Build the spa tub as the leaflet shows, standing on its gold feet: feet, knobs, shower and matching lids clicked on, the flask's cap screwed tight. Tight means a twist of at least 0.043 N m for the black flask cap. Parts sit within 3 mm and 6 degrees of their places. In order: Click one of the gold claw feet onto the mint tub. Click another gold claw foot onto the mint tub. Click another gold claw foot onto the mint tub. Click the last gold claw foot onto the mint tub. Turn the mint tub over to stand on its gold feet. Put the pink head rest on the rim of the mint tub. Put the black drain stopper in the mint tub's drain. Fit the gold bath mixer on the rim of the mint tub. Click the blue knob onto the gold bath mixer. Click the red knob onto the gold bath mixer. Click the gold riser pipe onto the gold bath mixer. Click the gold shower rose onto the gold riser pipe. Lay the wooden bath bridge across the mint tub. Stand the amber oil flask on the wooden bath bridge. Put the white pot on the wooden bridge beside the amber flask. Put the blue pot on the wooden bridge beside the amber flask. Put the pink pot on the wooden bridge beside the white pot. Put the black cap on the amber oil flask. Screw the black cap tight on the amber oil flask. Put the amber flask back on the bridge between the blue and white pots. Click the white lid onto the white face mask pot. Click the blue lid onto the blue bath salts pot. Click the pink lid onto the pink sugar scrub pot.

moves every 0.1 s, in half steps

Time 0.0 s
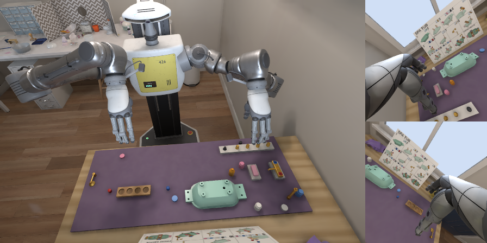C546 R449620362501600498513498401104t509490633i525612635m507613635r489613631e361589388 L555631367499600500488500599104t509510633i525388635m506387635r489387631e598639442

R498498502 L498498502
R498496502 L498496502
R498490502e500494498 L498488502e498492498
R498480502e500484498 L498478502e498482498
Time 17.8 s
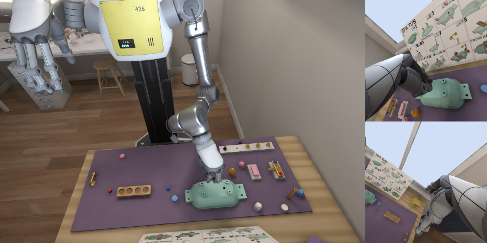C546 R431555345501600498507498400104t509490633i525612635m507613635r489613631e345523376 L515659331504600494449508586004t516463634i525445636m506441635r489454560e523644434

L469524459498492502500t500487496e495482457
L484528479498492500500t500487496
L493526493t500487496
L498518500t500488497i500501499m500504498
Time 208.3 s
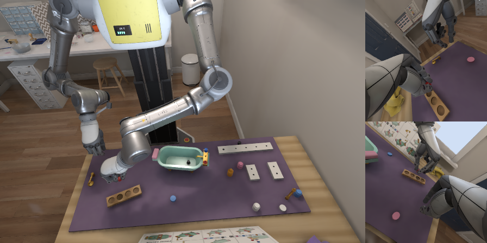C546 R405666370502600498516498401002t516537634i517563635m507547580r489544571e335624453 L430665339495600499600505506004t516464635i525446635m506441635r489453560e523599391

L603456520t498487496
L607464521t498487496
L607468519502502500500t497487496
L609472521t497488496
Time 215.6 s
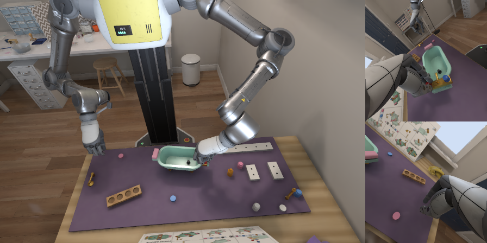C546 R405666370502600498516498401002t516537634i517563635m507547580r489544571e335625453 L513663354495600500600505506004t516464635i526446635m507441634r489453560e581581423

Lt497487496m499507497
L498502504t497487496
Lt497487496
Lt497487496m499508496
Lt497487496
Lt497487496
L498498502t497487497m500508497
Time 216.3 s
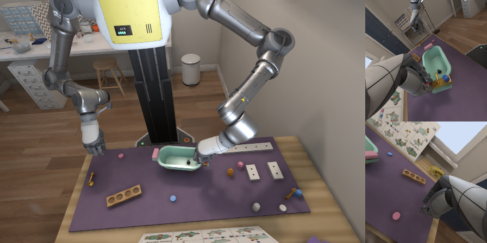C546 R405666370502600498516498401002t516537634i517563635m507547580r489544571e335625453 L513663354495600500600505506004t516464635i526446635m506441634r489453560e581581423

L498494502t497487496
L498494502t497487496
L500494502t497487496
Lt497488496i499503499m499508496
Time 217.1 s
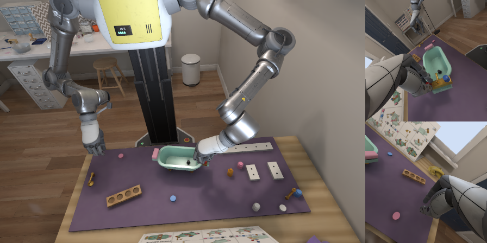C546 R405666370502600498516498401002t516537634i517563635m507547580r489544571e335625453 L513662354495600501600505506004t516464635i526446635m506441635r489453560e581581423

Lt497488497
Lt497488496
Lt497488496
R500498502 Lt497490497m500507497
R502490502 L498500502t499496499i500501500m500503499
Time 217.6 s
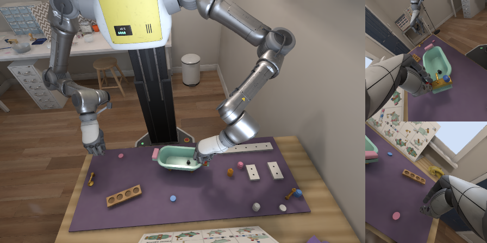C546 R405666370502600498516498401002t516537634i517563635m507547580r489544571e335625453 L513662354495600501600505506004t516464635i526446635m506441635r489453560e581581423

R508480503 L498504502t500501500i500499500m500499500
R522470502
R538464501 L500500504i500498500m500499500
R558466499 Lt500501500m500499500
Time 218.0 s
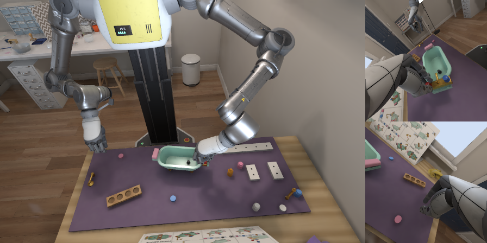C546 R410661370502600498516498401002t516537634i517563635m507547580r489544571e338626450 L513662354495600501600505506007t516466635i526445635m506440635r489453560e581581423

R576468498e564524451 Lt500502500i500497500m500497500
R587472497e574524448 L500488502t499505500i500492500m500493500r500501503
R594478499e584522451 L500476502t499507499i500487500m500489500r500501505
R596484500e590520455 L504468500500492500500t499508499i500485500m500489500r500501506
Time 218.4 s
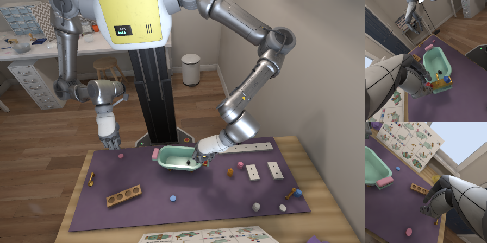C546 R428655369502600498516498401002t516537634i517563635m507547580r489544571e354631440 L513660354495600501600505506019t515470635i526437635m506433635r489454563e582580423

R598490498e592514457 L510464497500484502500t499505499i500489500r500501506
R599496496e589510463 L531466490498476502500t500501500r500502505
R596502498e587506469 L554474482498470500500r500502504
R588512499e574504476 L574482478500466500500
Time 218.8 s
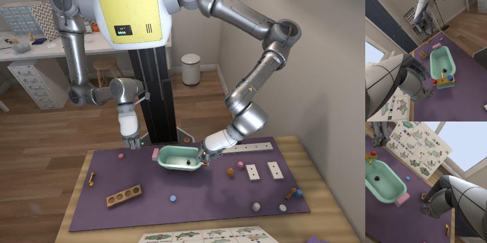C546 R450655368501600499516498401002t516537634i517563635m507547580r489544571e373634432 L520654352495600499597505523032t514474634i526426635m507426635r489456570e586575428

R574518498e562500483 L589486471500464502500t500499500i499499500
R552526500498502498500e541500493 L595490467498462502500r500500501
R530534502 L599496468498462500500
R510532503 L599500466498462500500
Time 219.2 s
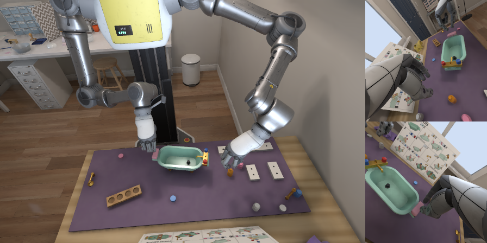C546 R462660368501600498515498401002t516537634i517563635m507547580r489544571e383634431 L541652344494600497587506548032t515473634i525425635m507426635r489456571e590571434

R500526504 L601502464498464500500
R498518504 L601506466498464500500
R498512502 L601510466498462500500e498502498
R498506502 L599514466498462500500e495506492
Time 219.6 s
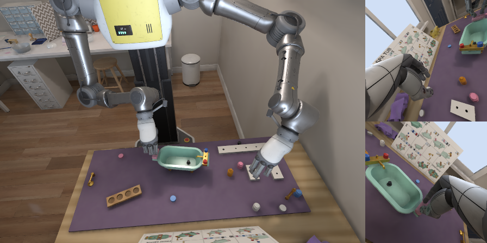C546 R463665368502600498515498401002t516537634i517563635m507547580r489544571e382635432 L563654336494600495571508570032t515473634i525425635m507426635r489456571e591571435

R498502502 L597516466498462500500e489516485
R498500502 L593520467498464500500e485520481
L589526469498464498500
L574530476498464498500
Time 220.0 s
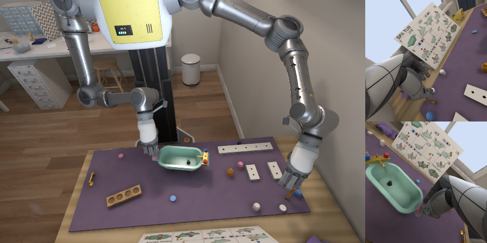C546 R463665368502600498515498401002t516537634i517563635m507547580r489544571e382635432 L585659329494600493549509587032t515473634i525425635m507426635r489456571e589574432

L556532482498468498500
L533528489498474498500
L516524495498480498500
Rt500501500 L504520500498488498500
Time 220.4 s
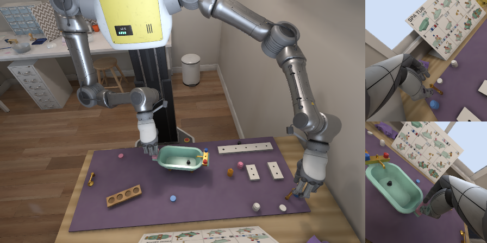C546 R463665368502600498515498401002t516537634i517563635m507547580r489544571e382635432 L594665326496600492530509595032t515473634i525425635m507426635r489456571e586578430

L496516502
L496510502
hold
L498500502
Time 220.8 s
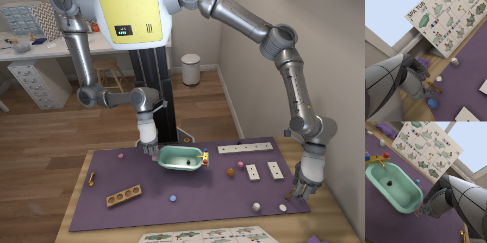C546 R463665368502600498515498401001t516538634i517563635m507547580r489544571e382635432 L594668326496600491528510595032t515473634i525425635m507426635r489456571e585580429

hold
hold
L496496502
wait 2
R496500502
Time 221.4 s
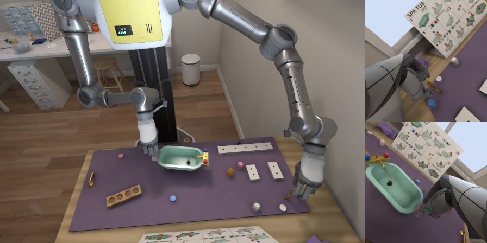C546 R463665368502600498515498401002t516538634i517563635m507547580r489544571e382635432 L594668325497600491529510595032t515473634i525425635m507426635r489456571e585580429

R494500502t500499500 L496494502
hold
Rt500499500
hold
hold
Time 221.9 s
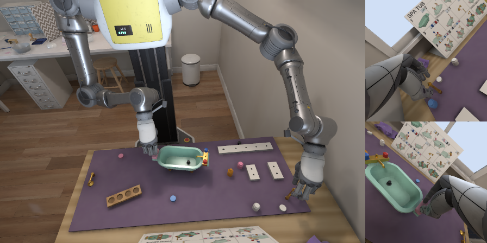C546 R462665368502600498515498401001t516538634i517563635m507547580r489544571e382635432 L594668325497600491529510595032t515473634i525425635m507426635r489456571e585580429

L496510504t500498500i500502500m500502500
Ri500501501 L496524504t500496499i500501500m500501500r500500499
Rt500499501 L496526502t500499500r500501500
L496520500t500499500r500501500
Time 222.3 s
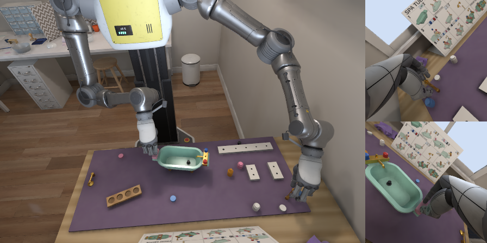C546 R462665368502600498515498401002t516537635i517563636m507547580r489544571e382635432 L593673325496600491529510595029t515471634i525426635m506427635r489457571e583583428

L496516500t500495499i500502499m500502499r500500499
L498510500t500499500i501500500m501500500r500499500
L496504500t500496499i500502500m500502500r500499499
L496500502t500494499i500503500m500503500r500500497
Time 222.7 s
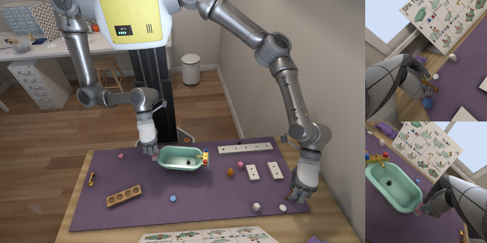C546 R462665368502600498515498401002t516537635i517563636m507547580r489544571e382635432 L593676325496600491529510595024t516468633i526428635m507428635r489456570e581586426

Rt500500499 Lt500503501i500500501m500500501r500500501
Ri499501500 Li500499500
hold
Lm500499500
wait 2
Lt501495500i500502501m500504500
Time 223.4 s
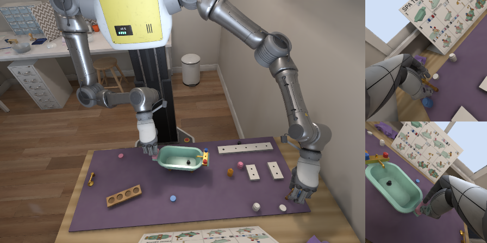C546 R462665368502600498515498401002t516537634i517563636m507547580r489544571e382635432 L593676325497600491529510595028t515471634i525428635m507427636r489456572e581586426

Lt501494500i500504501m500505500
Lt501494500i500505500m500506500
Ri500502500 Lt501495500i500507500m500506500
Lt501495500i500507500m500506500
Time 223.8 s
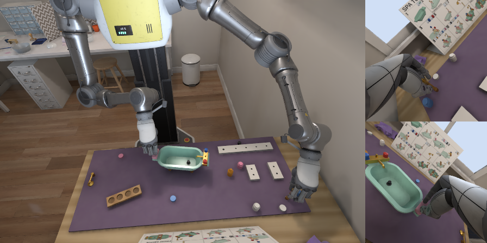C546 R462665368502600498515498401002t516537634i517563636m507547580r489544571e382635432 L593676325497600491529510595017t516465634i525432636m507433636r489456572e581586426

Lt501495500i500506500m500506500
Lt501495500i500507500m500506500
Ri499501500 Lt501495500i500507500m500506500
Lt501495500i500506500m500506500
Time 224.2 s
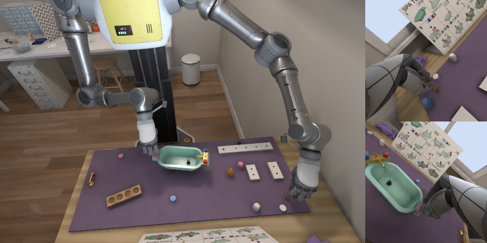C546 R462665368502600498515498401002t516537634i517564635m507547580r489544571e382635432 L593676325497600491529510595002t517459635i526441636m507441636r489456572e581586426

Lt500498499i500503499m500502499
Lt501493497i499503498m500503498r500500498
Rt500504499i500497499 Lt501490496i499503498m499503497r500500497
Rt501510497i502490497m500500497r500500497 Lt501490497r500500497
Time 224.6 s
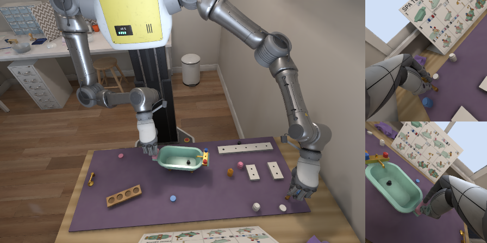C546 R462665368502600498515498401001t517538634i517564635m507547580r489544571e382635432 L593676325497600491529510595000t517458634i526443636m507442636r489456570e581586426

Rt501515495i502485495 Lt501491497i499505498m499505497r500500497
Rt501512496m500500496r500500497 Lt500493498m500504498r500500497
Rt499493502i499507502m500500502r500500502 Lt500495499i499504499m500503499r500500497
Lt500495499r500500497
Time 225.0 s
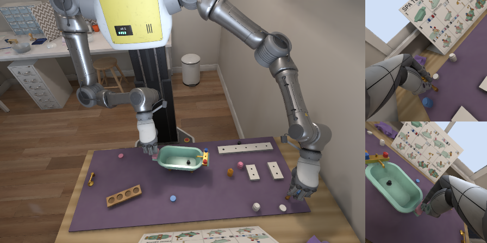C546 R462666368502600498515498401000t518544632i518557633m507547577r490544569e382635432 L593676325497600491529510595000t517457634i526443635m506443635r489456566e581586426

L498494502r500499497
L496490502t500495498
Rt500498501 L496480502
Ri500502501 L496470502
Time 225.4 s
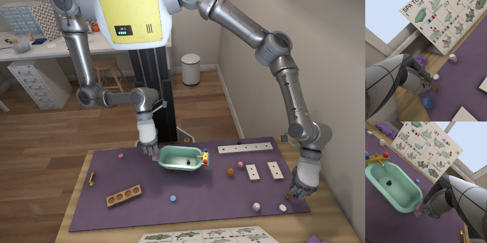C546 R462665368502600498515498401001t516538634i517563635m507547580r489544571e382635432 L593674325497600491529510595000t517458634i526443636m506443635r489455563e582585427

L494460504500502500500e516472503
L489446507500506500500
Ri499501500 L475434512500512500500
L456428521500514500500t500493498i499504498r500499499
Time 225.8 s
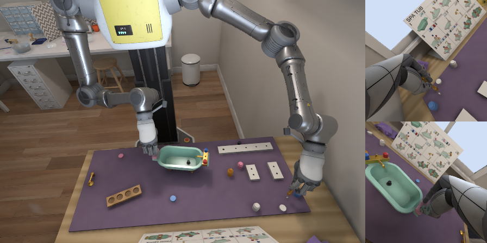C546 R462665368502600498515498401002t516537634i517564635m507547580r489544571e382635432 L591664326497600491533509594000t517458634i526443636m506443635r489455563e587576431

L439428529500514502500t501492498m500503498
L425434536502516502500i498504498r500499498
L415444539502516502500t501492498
L410452541500516502500t501493498m500504499e518460526
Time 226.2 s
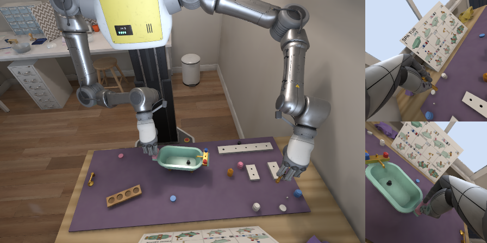C546 R462665368502600498515498401002t516538634i517564635m507547580r489544571e382635432 L576650333496600492543509590000t517457634i526443635m506443635r489454561e594565438

L406458543500514502500t500493498r500499499
L404464545500514502500
L402470546500516504500
Ri500500501 L402474546502516504500
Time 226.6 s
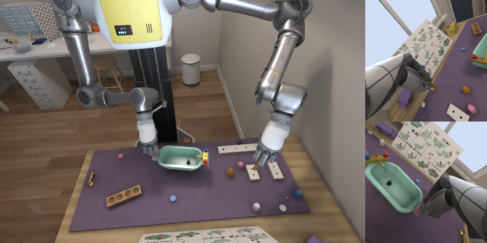C546 R462665368502600498515498401002t516538634i517564635m507547580r489544571e382635432 L557642342494599492552510585000t517457634i525443635m506444635r489453560e597560444

L402478544502514502500
Rt500499500 L402484544500514502500
L400488546500516502500
Rt500501500 L400492546500516502500
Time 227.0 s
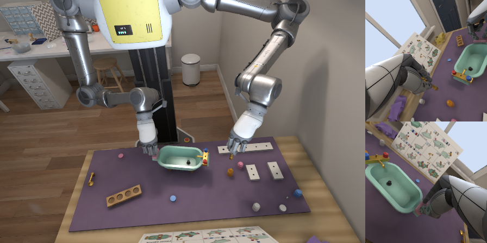C546 R462665368502600498515498401002t516537634i517563636m507547580r489544571e382635432 L536639351493599493561510578000t517457634i525443635m506444635r489453560e596564447

Rt500501500 L406500543500516502500
Ri499501500 L415508539500516502500
L433516533502514502500
L454524520502512502500
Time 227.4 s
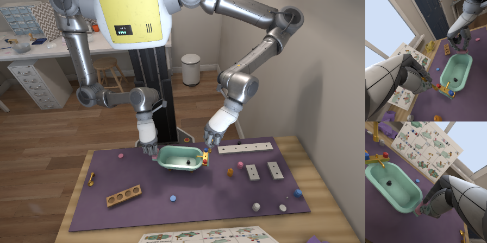C546 R462665368502600498515498401002t516538634i517563636m507547580r489544571e382635432 L518641359491599494569510571000t517457634i525443635m506444635r489453560e594572446

Ri500502499 L475526510500510500500
L490522505
L496514504
R498500502i500500501 L498508504
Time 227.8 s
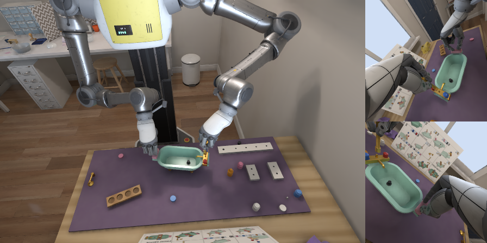C546 R462665368502600498515498401002t516538634i517565635m507547580r489544571e382635432 L515646360491599495572510568000t517457634i525443635m506444635r489453560e593575445

hold
Rt500499500i500499500
hold
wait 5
L498500502
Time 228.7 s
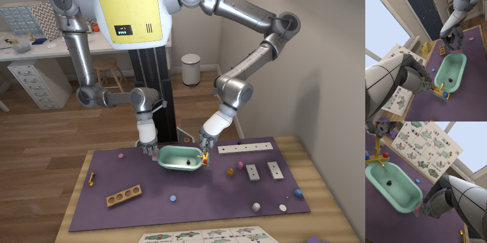C546 R462665368502600498515498401002t516537634i517564635m507547580r489544571e382635432 L515646361491599495572510568000t517457634i525443635m506444635r489453560e593575445

hold
hold
hold
L498502504500500496500
L498508506500500494500
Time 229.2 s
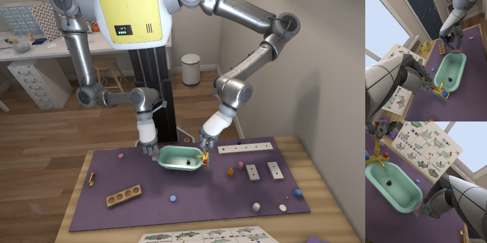C546 R462665368502600498515498401002t516537634i517564635m507547580r489544571e382635432 L515647361492600495573510568000t517457634i525443635m506444635r489453560e592576445

L498508504
Ri499500501 L498504502500500498500
hold
L498500502
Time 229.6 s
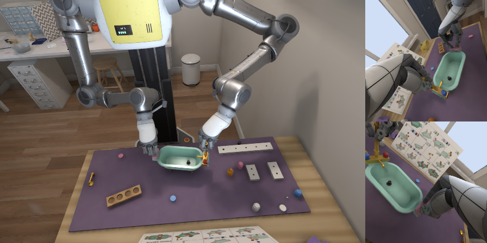C546 R462665368502600498515498401002t516537634i517563636m507547580r489544571e382635432 L515648361494600495573508568000t517457634i525443635m506444635r489453560e592577445

L500500502
L500500502
Ri499501500 L498500504
hold
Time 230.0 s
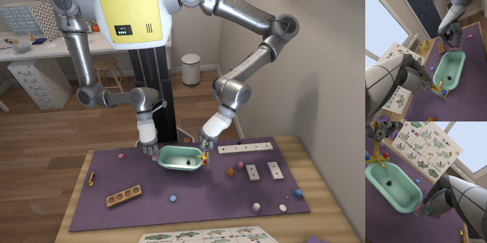C546 R462665368502600498515497401002t516537634i517563636m507547580r489544571e382635432 L516649361494600495573508568000t517457634i525443635m506444635r489453560e592577445

Ri499502499 L496498502
hold
L496500502
L498500502
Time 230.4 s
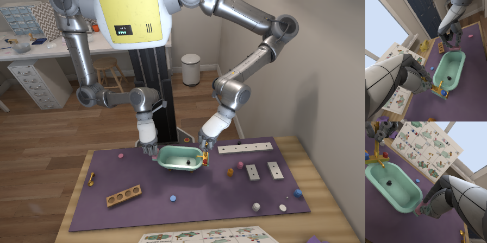C546 R462665368502600498515498401002t516537634i517564635m507547580r489544571e382635432 L515649361494600495573508568000t517457634i525443635m506444635r489453560e592577445

hold
Ri500500501
hold
hold
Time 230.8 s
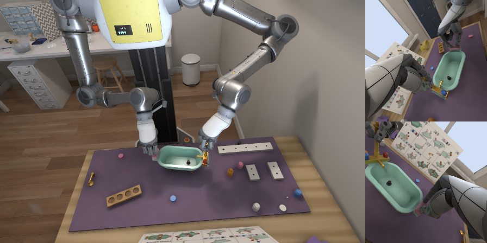C546 R462665368502600498515498401002t516537634i517564636m507547580r489544571e382635432 L515649361494600495573508568000t517457634i525443635m506444635r489453560e592577445

L498504502
L498510502
L498510502
L498508502
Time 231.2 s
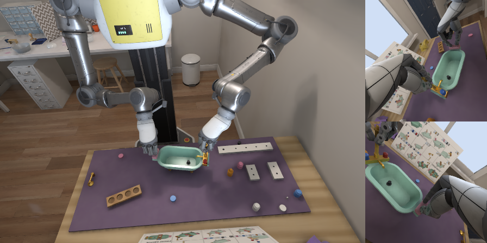C546 R462665368502600498515497401002t516537634i517563636m507547580r489544571e382635432 L515651361494600495573508568000t517457634i525443635m506444635r489453560e591579445

Ri500500499
L498502504
hold
L498502502
Ri500501501
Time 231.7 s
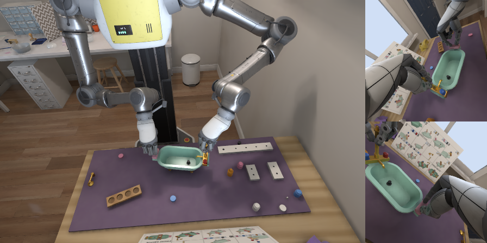C546 R462665368502600498515498401002t516537634i517563635m507547580r489544571e382635432 L515651361494600495573508568000t517457634i525443635m506444635r489453560e591579445

hold
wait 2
L498496502
L498494502
Ri499501500 L498494502
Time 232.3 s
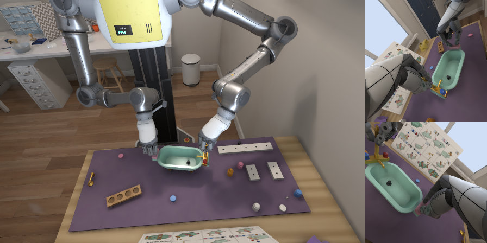C546 R462665368502600498515498401002t516537634i517563635m507547580r489544571e382635432 L515651361494600495573508568000t517457634i525443635m506444635r489453560e591579445

L498494502
Ri499502500 L498494502
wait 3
Rt500501500
hold
hold
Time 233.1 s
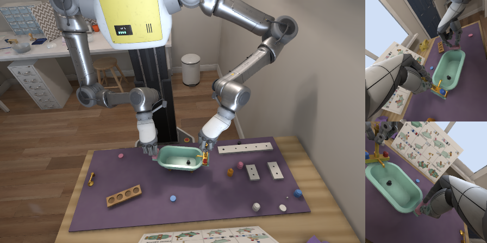C546 R462665368502600498515498401002t516538634i517564635m507547580r489544571e382635432 L515650361494600495573508568000t517457634i525443635m506444635r489453560e591578445

L498502502
L498504502
hold
L498500502
Rt500499500i500501501
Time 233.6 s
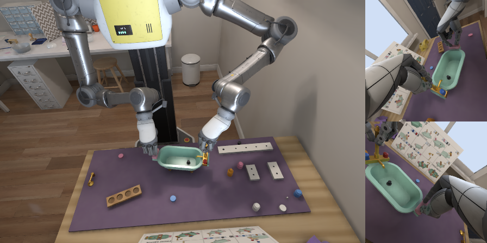C546 R462665368502600498515498401002t516538634i517564636m507547580r489544571e382635432 L515651361494600495573508568000t517457634i525443635m506444635r489453560e591579445

hold
Lt500502499i500501500m500498500
Li500501500
Ri499501500 Li500501500
Lt500502500i500501500m499498500
Lt499505501
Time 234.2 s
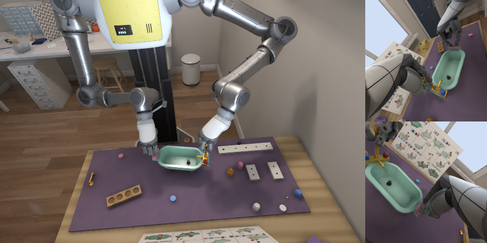C546 R462665368502600498515498401002t516537634i517563636m507547580r489544571e382635432 L515651361494600495573508568000t517459633i526442636m506443635r489453560e591579445

Ri499502500 Lt499506501
Lt499506501m500498500
Lt499505501m501498500
Lt499505501m501498500
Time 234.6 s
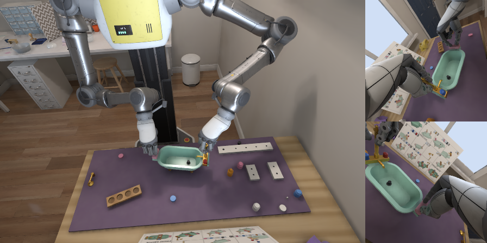C546 R462665368502600498515498401002t516537634i517564635m507547580r489544571e382635432 L515651361494600495573508568008t516466635i526443636m506440635r489453560e591579445

Lt499504500m501498500
Lm500498500
Rt500501500 Lm500498500
Lm500498500
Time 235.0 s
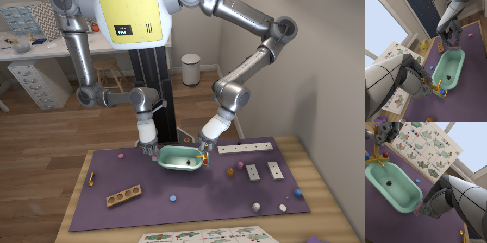C546 R462665368502600498515498401002t516537634i517564635m507547580r489544571e382635432 L515651361494600495573508568013t515470635i526443636m506438635r489453560e591579445

Lt501494499i500491500m501497500r500503508
Lt500497500i500485501m500494501
Lt500502500i500487500m500492501r500501507
Lt499505500i500492499m500493500r500501505
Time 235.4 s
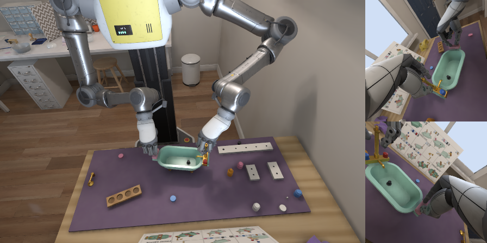C546 R462665368502600498515498401002t516538634i517564635m507547580r489544571e382635432 L515651361494600495573508568022t515468635i526430636m507430636r489456569e591579445

Li500497499
Rt500499500 Lm500498500
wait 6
R498492502
R498482502t500500501
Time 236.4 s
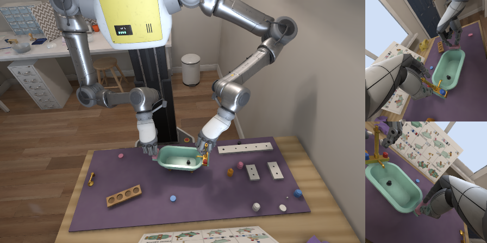C546 R462665368502600498515498401003t516537634i517565636m507547580r489544571e382635432 L515651361494600495573508568027t515471634i526428635m507427635r489457571e591579445

R498470500i500499500
R498466500t500501500i500499500
R498478502
Rt500500499
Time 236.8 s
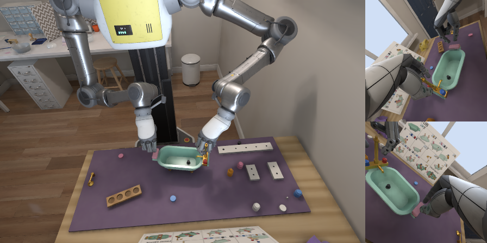C546 R462659368502600498515498401002t516538635i517564636m507547580r489544571e383634431 L515651361494600495573508568027t515471634i526428635m507427635r489457571e591579445

R498498502
hold
Rt500498500i500501500 L498496502
R498494502502496500500t499495500i499505500 L498488502
R496490502502490500500t498492500i499508500 L498476502
